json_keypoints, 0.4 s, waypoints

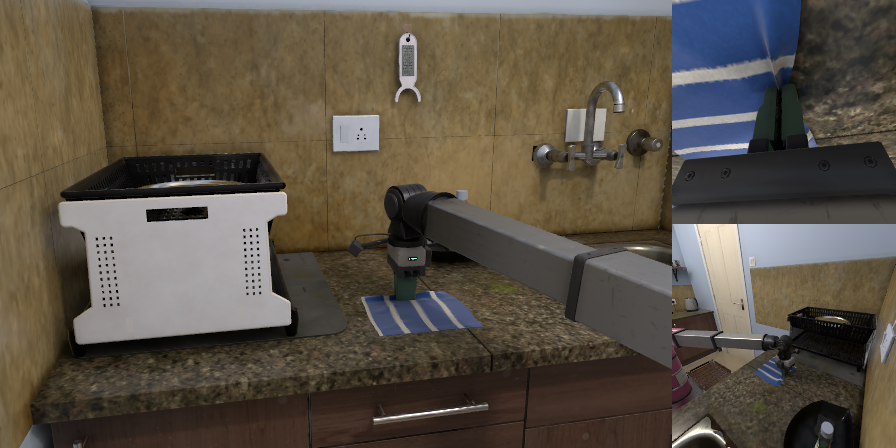R 269 -1069 13, 0 -1 -100, -5 -100 1, 3. Camera 599 -89 397, -19 -96 -23, -98 19 -1
{"arm": {"points": [268.8, -1068.4, 133.5, 269.8, -1058.1, 13.4, 268.6, -1080.7, 13.6]}}

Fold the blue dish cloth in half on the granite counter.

{"arm": {"points": [269.3, -1063.3, 138.9, 270.3, -1052.4, 18.8, 269.2, -1077.7, 19.1]}}
